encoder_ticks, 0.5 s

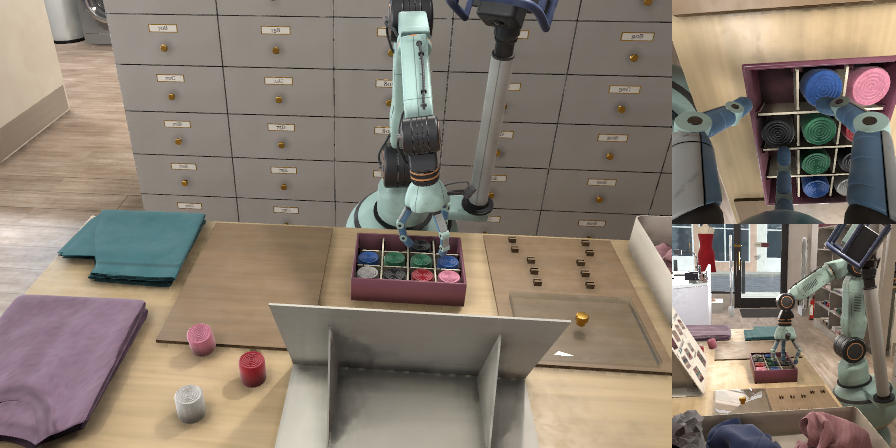R joints -6 -19 129 9 56 33, 286 65 74, 1 16 -99, 85 -53 -8, 81, tips 0 -48 147, 42 24 146, -42 24 147. Torso joints 81. Base. Camera 1454 -8 822, -85 -10 -52, -11 99 -1
1983,1837,3510,2153,2687,2420,81,0,-48,147,42,24,146,-42,24,147,81,0,0,2048

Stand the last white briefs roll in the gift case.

1976,1824,3460,2131,2748,2463,75,0,-43,147,38,22,146,-38,22,147,81,0,0,2048
